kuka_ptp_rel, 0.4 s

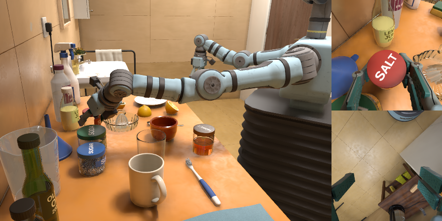R joints 70 0 45 0 -115 0, 553 -212 24, 0 0 -100, 0 100 0, 120. L joints 71 45 23 52 -70 124, 590 551 70, 73 -14 -67, -19 -98 0, 51. Torso joints 287. Camera -33 1104 419, 48 -80 -37, -85 -52 2

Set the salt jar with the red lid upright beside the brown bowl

R: PTP_REL {A1 0.14, A2 -0.08, A3 -0.34, A4 -0.07, A5 0.17, A6 0.05}
R: GRIP(120.0)
L: PTP_REL {A1 3.66, A2 0.18, A3 0.37, A4 -2.76, A5 -2.88, A6 1.59}
L: GRIP(31.8)
